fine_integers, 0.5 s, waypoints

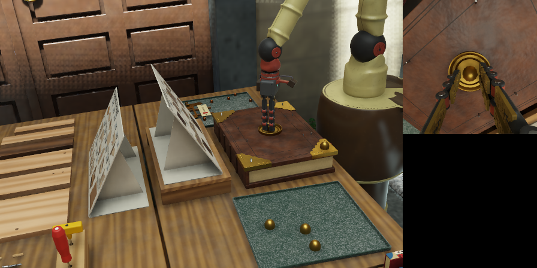R 462 -8 977, 0 0 -100, 73 68 0, 36. Base. Camera 1263 1250 1720, -34 -82 -46, -91 42 -7
46164,-779,97747,12556,28775,11,3630,0,0,0

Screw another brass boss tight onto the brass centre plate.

46216,-714,97749,-4803,31047,3,3633,24,-1,0
